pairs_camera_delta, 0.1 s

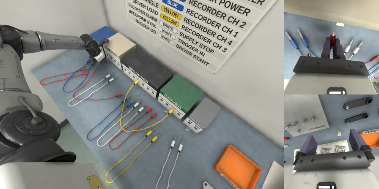R 437 506 355, 0 47 88, -64 -67 36, 94. L -257 -213 827, 15 33 93, 71 62 -33, 12. Base. Head 50 62. Camera 1508, 0 -47 -88

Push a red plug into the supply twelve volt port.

R: position x=+0 y=+0 z=+0 | L: position x=+9 y=-8 z=+4 rotation rx=+0.1 ry=+0.0 rz=+0.0 grip=-12 | base forward=+0 left=+0 turn_left=+0.0
